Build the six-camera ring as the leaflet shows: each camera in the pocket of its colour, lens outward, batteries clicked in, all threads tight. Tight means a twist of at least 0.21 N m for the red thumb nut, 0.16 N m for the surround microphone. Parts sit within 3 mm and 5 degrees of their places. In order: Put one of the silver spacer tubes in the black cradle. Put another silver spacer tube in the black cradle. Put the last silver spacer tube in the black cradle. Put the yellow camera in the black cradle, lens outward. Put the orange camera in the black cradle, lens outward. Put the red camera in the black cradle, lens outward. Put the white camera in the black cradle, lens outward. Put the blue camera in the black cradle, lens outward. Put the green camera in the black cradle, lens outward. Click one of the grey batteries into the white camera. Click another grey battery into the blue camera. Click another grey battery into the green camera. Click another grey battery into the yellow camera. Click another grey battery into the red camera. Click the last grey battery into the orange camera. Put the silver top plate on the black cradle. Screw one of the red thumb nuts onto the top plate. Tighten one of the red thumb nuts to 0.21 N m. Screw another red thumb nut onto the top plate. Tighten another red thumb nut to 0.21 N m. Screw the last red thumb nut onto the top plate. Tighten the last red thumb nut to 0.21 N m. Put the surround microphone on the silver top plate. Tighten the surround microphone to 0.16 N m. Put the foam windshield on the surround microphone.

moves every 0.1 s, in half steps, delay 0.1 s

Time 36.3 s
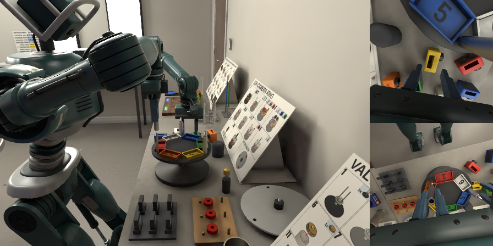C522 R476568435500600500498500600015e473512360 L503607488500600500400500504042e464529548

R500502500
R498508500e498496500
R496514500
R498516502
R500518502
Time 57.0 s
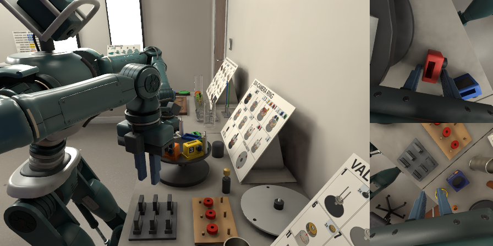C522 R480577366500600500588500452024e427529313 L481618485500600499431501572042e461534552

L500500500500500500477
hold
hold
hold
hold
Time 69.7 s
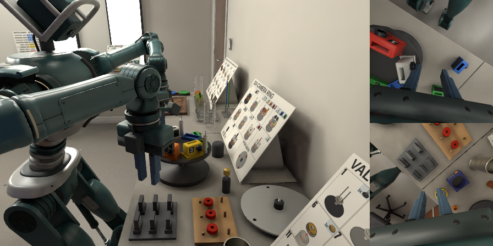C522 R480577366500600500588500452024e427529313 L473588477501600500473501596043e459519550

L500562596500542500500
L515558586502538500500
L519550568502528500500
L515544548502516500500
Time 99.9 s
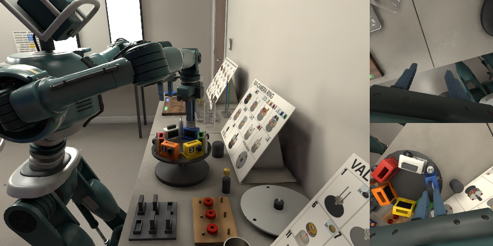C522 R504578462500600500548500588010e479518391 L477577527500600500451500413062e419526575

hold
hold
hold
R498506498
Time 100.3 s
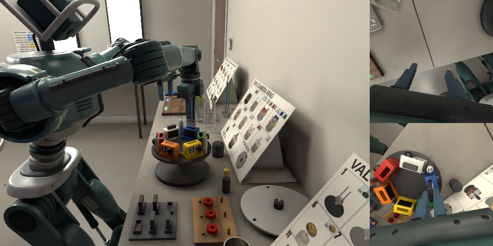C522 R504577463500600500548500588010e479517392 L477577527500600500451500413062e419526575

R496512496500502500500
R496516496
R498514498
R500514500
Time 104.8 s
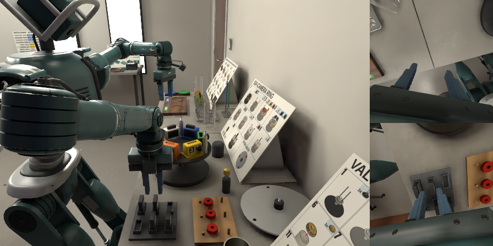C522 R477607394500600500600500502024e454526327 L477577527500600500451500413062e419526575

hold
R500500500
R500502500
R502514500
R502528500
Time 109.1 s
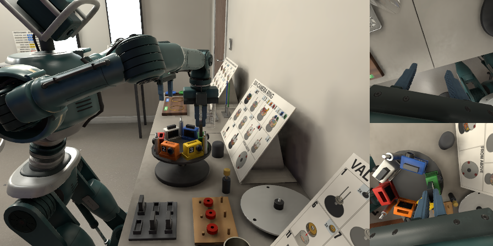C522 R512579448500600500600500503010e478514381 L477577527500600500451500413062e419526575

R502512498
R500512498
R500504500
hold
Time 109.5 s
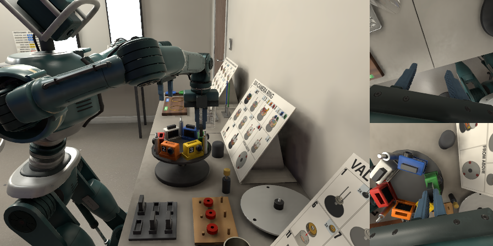C522 R512581447500600500600500503010e479515381 L477577527500600500451500413062e419526575

hold
R500512502
R500522502
R500528500
R500528500
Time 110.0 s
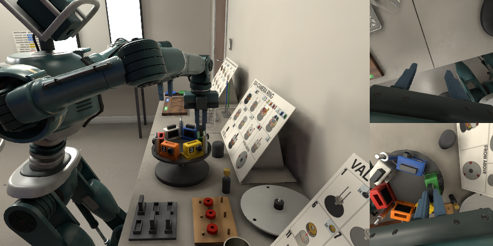C522 R512583447500600500600500503010e479516381 L477577527500600500451500413062e419526575

R500526500
R498524500
hold
hold
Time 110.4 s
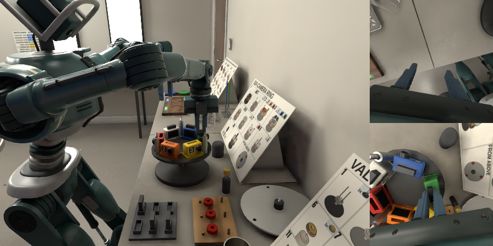C522 R512587447501600500600499503010e480518381 L477577527500600500451500413062e419526575

R500506500
R500502500500500502514
R500500500
hold
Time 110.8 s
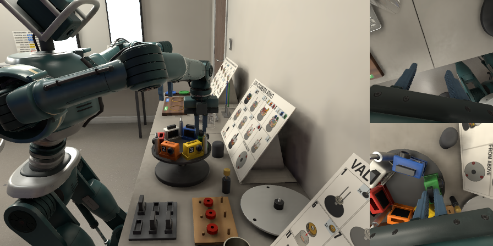C522 R512587447500600500600500503017e480518381 L477577527500600500451500413062e419526575

hold
hold
hold
R500486500
R498470498
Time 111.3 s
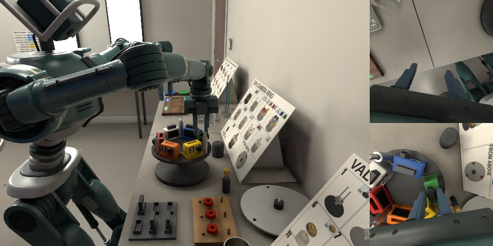C522 R512587447500600500600500503024e480518381 L477577527500600500451500413062e419526575

R490452490
R478444474
R457460447e477462438
R435488423
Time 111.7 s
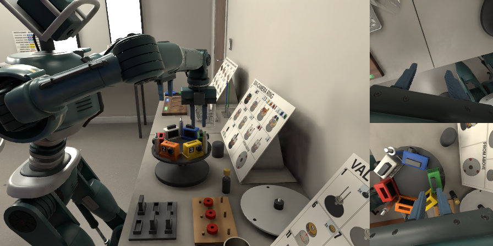C522 R509577444500600500600500503024e478514378 L477577527500600500451500413062e419526575

R425522411
R423544409
R422552407
R420552407
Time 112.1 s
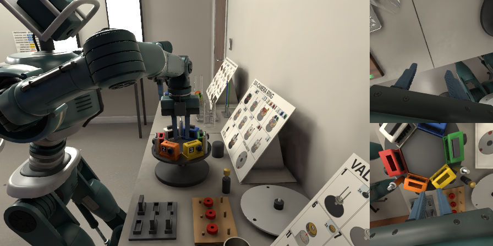C522 R494582426501600500600499503024e472511358 L477577527500600500451500413062e419526575

R419554409e451518411
R423556415
R431556417
R439556423500502502500
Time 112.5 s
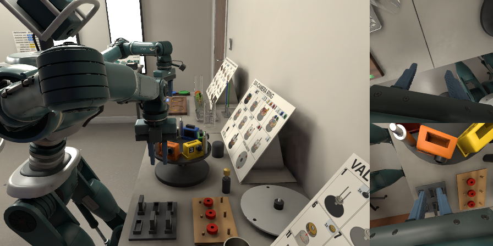C522 R478593407501600500600499503024e462515339 L477577527500600500451500413062e419526575

R451552437
R465548453
R478540476498500500500
R490530490
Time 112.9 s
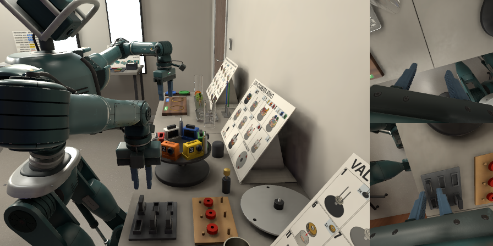C522 R469604395500600500600500502024e452523326 L477577527500600500451500413062e419526575

R496514498
hold
R500500500
hold
R500502500
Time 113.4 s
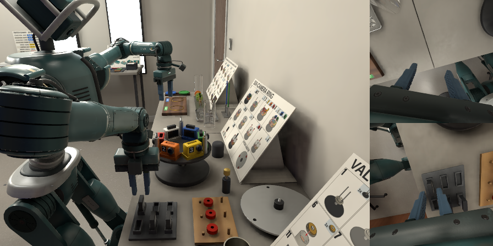C522 R468606394500600500600500502024e452525326 L477577527500600500451500413062e419526575

R498514498
R494528498e502526496
R496534498
R498530498
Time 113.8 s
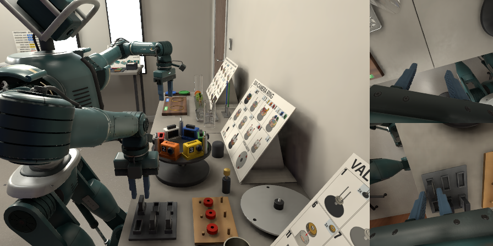C522 R467610394500600500600500502024e452527326 L477577527500600500451500413062e419526575

R498518500
hold
R500500500
R500498500500500500476
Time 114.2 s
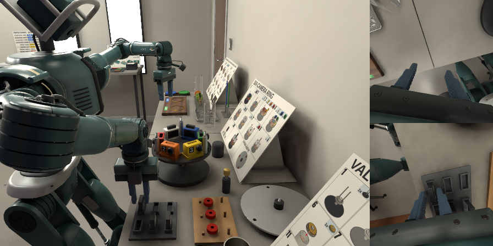C522 R467613394500600500600500502024e453530326 L477577527500600500451500413062e419526575

hold
R500500500
hold
hold
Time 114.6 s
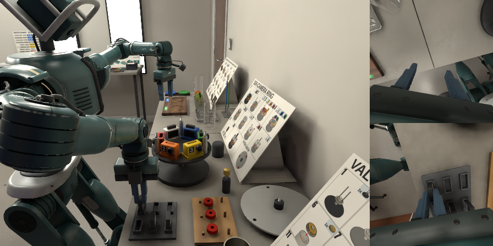C522 R467613394500600500600500502010e453530326 L477577527500600500451500413062e419526575

hold
R502486500
R504468502500502500500
R512442510500512500500
R522420522500524500500
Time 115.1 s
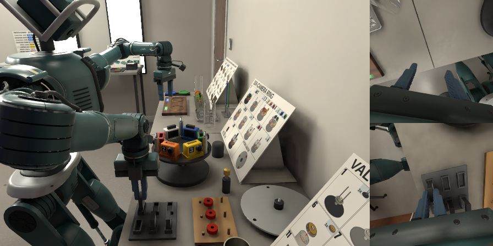C522 R468609394500600500600500501010e452529325 L477577527500600500451500413062e419526575

R543408545500542500500
R561408565500558500500e545440557
R575414579500566500500e557438579
R581422585500566500500e555446587
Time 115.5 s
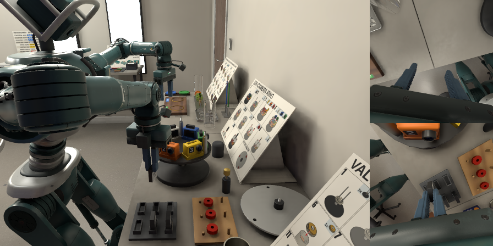C522 R478590404500600500595500468010e457520332 L477577527500600500451500413062e419526575

R581430585500566500500e549456589
R577438581500564500500
R573450575502560498500
R565466567500550498500
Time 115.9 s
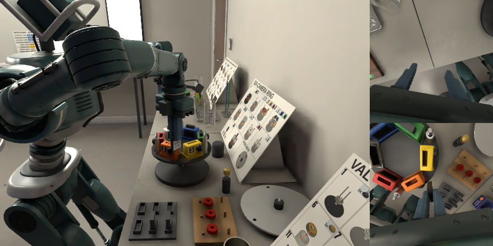C522 R494576422499600499570500428010e467510350 L477577527500600500451500413062e419526575

R555486555500534498500
R541502543500520498500
R524516522
R508522506
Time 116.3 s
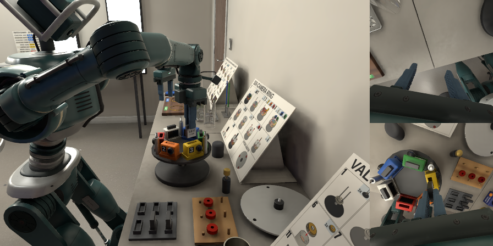C522 R504574433500600499552500414010e473508364 L477577527500600500451500413062e419526575

R500518498502500500500
hold
hold
hold
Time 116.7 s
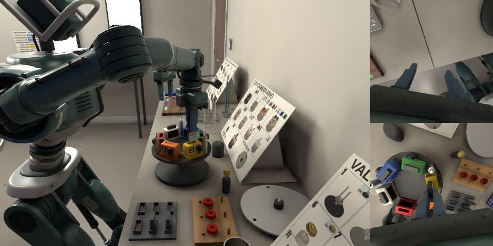C522 R504577433500600500551500414010e474510365 L477577527500600500451500413062e419526575

R498506498
R496514498498498500500
R496516498
R498514498
R498512500
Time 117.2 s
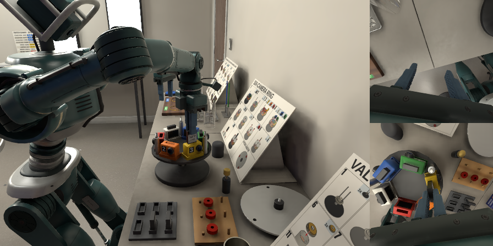C522 R504579432500600499552499415010e474510365 L477577527500600500451500413062e419526575

R498512500
R500508500
R500504500
hold
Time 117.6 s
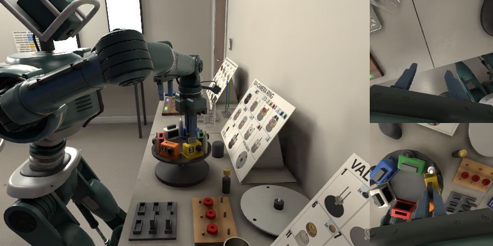C522 R504581432500600499552499415010e474511365 L477577527500600500451500413062e419526575

hold
R500512500
R500526500
R498532500
R498532500
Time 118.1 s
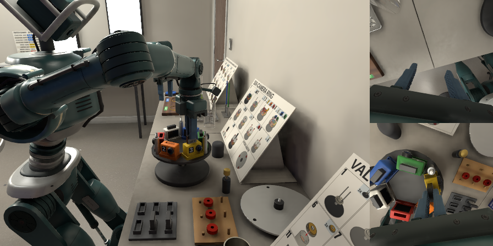C522 R504583432500600499552499415010e475512365 L477577527500600500451500413062e419526575

R498530500
R498524500
hold
R500518500
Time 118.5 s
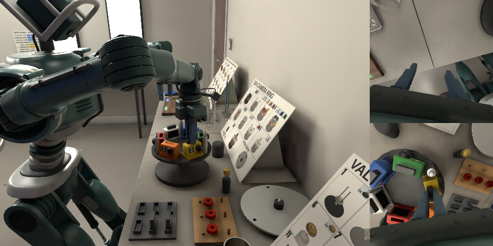C522 R504586432501600499552499415010e475514365 L477577527500600500451500413062e419526575

Re502502502
hold
hold
R498512500
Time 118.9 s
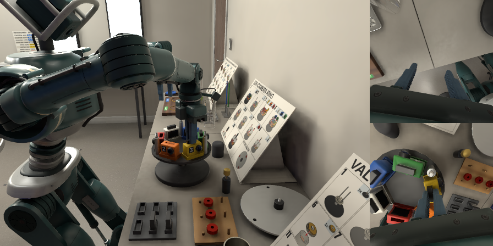C522 R504586432501600499552499415010e475513366 L477577527500600500451500413062e419526575

R498506500502500502515
R498506500502500502514
hold
hold
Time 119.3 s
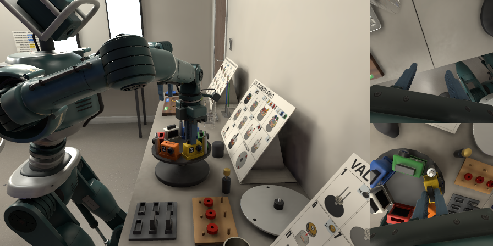C522 R504587432500600500552500415019e475514365 L477577527500600500451500413062e419526575

hold
hold
R500488498
R500474494500498500500
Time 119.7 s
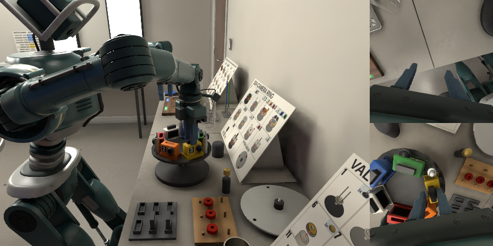C522 R503587432500600500552500415024e475514365 L477577527500600500451500413062e419526575

R496460480500488500500
R487462458500478500500
R475484430500462500500
R468512403500448500500
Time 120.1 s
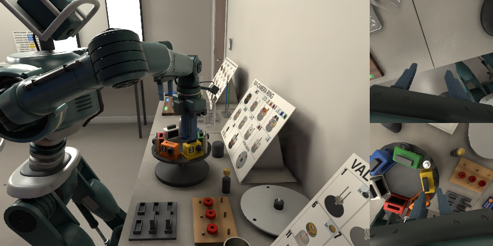C522 R502580426500600500561500421024e473511360 L477577527500600500451500413062e419526575

R462534389500438500500e450524399
R462546387500436500500
R464554387498434500500
R468558389498434500500
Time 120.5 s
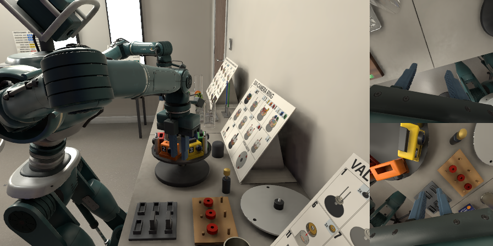C522 R494587404500600500589500455024e463516340 L477577527500600500451500413062e419526575

R474558400500438500500
R477556412500446500500e439534443
R479552428498462502500e451524459
R485546446498476500500e462522471
